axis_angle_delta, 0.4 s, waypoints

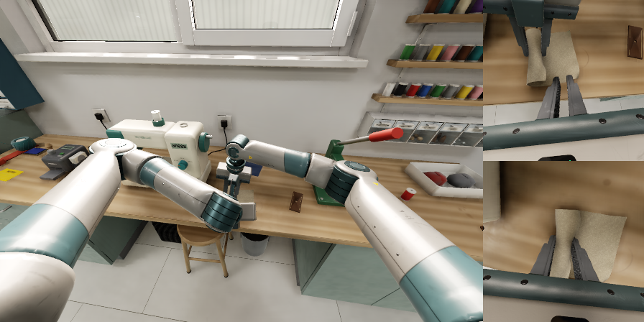R 618 116 24, -1 15 -99, 3 -99 -15, 31. L 516 55 67, 59 -9 -80, 3 -99 14, 14. Base. Camera 142 11 588, 79 9 -61, 11 -99 0

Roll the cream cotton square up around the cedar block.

right position: 0.1 -1.1 0.1; rotation: 1.00 0.03 0.00 27.8; gripper: 2.6
left position: 2.1 4.9 0.9; rotation: -0.67 0.71 -0.21 21.0; gripper: 4.8
base: 0.0 0.0 0.0
